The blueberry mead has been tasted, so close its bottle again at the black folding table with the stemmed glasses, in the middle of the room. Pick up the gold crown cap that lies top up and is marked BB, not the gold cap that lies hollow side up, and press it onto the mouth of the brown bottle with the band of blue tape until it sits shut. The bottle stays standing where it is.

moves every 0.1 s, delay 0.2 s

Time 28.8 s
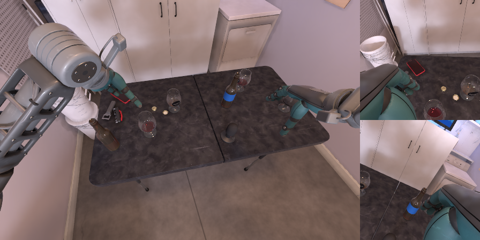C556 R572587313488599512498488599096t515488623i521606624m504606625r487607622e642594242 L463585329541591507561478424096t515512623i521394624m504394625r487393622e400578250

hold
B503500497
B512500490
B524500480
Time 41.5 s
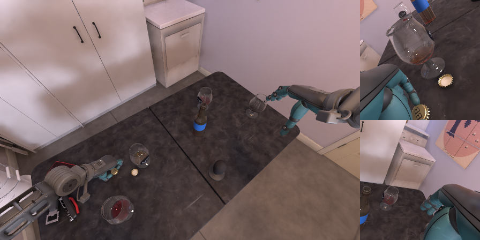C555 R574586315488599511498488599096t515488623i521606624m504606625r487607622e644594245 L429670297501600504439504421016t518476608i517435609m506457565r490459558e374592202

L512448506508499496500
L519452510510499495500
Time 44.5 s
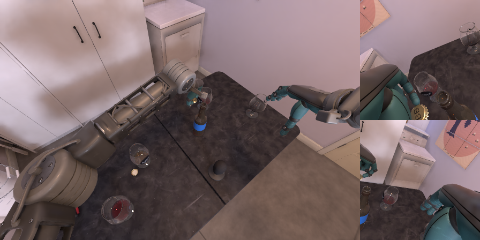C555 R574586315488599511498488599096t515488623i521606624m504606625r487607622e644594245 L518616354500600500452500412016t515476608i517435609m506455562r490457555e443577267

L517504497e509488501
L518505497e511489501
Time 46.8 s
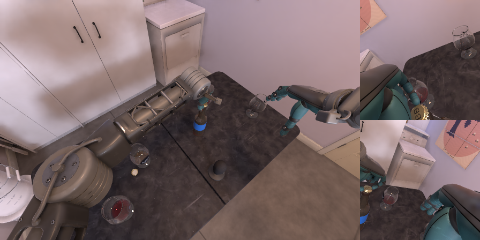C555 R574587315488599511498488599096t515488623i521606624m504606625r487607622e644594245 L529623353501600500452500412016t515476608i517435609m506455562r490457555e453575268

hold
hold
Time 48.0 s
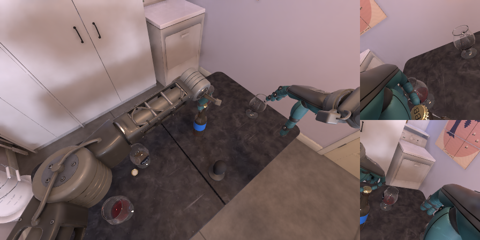C555 R570587314488599512499488599096t515488623i521606624m504606625r487607622e639595242 L526624352501600500451500413016t515476607i517435609m506455562r490457555e448576267

hold
hold
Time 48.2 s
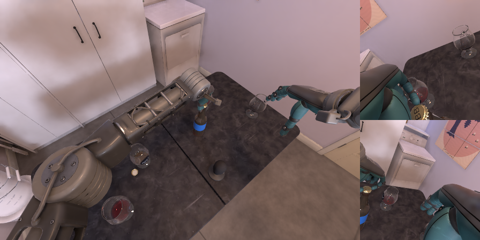C555 R570587313488599512499488599096t515488623i521606624m504606625r487607622e639595242 L526624352501600500451500413016t515476608i517435609m506455562r490457555e448576267

hold
hold
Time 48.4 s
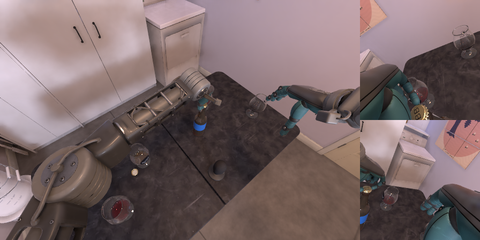C555 R574587315488599511498488599096t515488623i521606624m504606625r487607622e644594245 L529623353501600500452500412016t515476608i517435609m506455562r490457555e452575268

hold
L500499500
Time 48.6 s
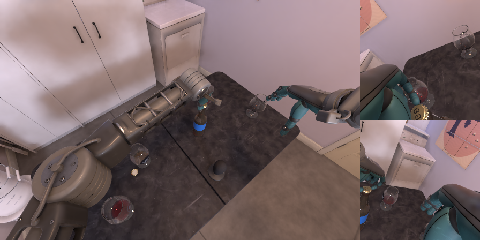C555 R574587315488599511498488599096t515488623i521606624m504606625r487607622e644594245 L529623353501600500452500412016t515476608i517435609m506455562r490457555e452575268

L500498500
hold
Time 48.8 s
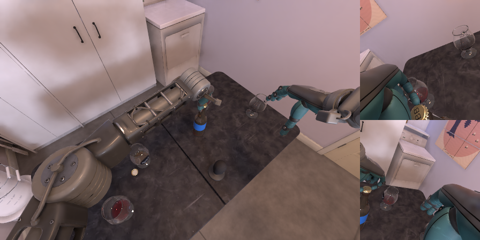C555 R574587315488599511498488599096t515488623i521606624m504606625r487607622e644594245 L529623353501600500452500412016t515476608i517435609m506455562r490457555e452575268

hold
hold
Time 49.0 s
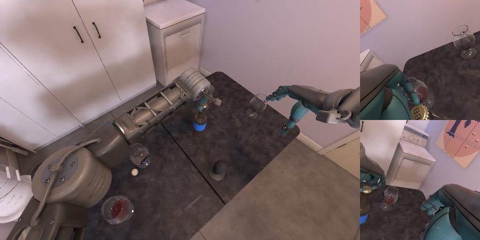C555 R574587315488599511498488599096t515488623i521606624m504606625r487607622e644594245 L529623353501600500452500412016t515476608i517435609m506455562r490457555e452575268

Lt500497498i501507497
Lt500500499i500501500
Lt500502500i500498500
Lt499505500i499496500
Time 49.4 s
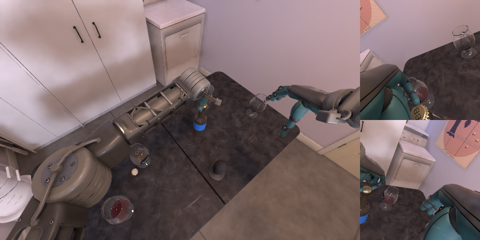C555 R574587315488599511498488599096t515488623i521606624m504606625r487607622e644594245 L529623353501600500452500412016t515476608i517435609m506455562r490457555e452575268

Lt498510502i499487499m500501503r500501503
Lt500508500m500501506r500501505
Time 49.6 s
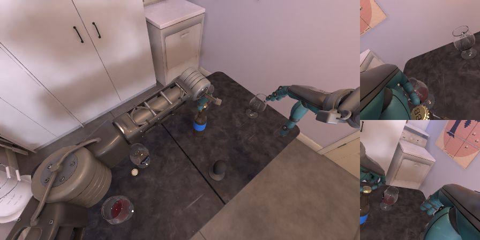C555 R574587315488599511498488599096t515488623i521606624m504606625r487607622e644594245 L529622353501600500452500412018t515477608i517434609m506455562r490457555e452575268

Lt500503499i499492498r500501505
Lt502499498m500500506r500501505
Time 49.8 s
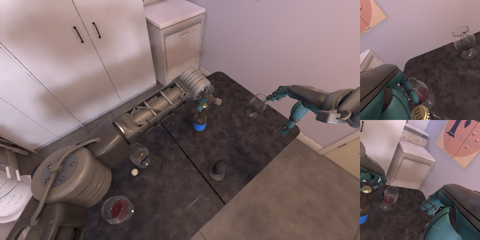C555 R574587315488599511498488599096t515488623i521606624m504606625r487607622e644594245 L529622353501600500452500412030t514485609i516424609m506456565r490458558e452575268

L500498500m500500506r500501505
L500493500m500501505r500501504
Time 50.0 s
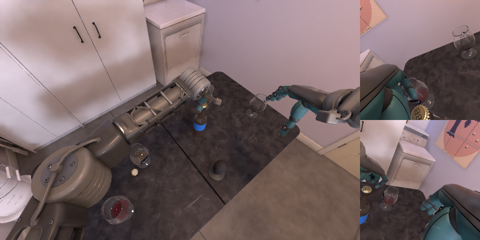C555 R574587315488599511498488599096t515488623i521606624m504606625r487607622e644594245 L529622353501600500452500412031t515485607i516422608m506456569r490458561e452575268

L500483499r500501503
Re500499500 L499474498502500500500r500501502e494482501
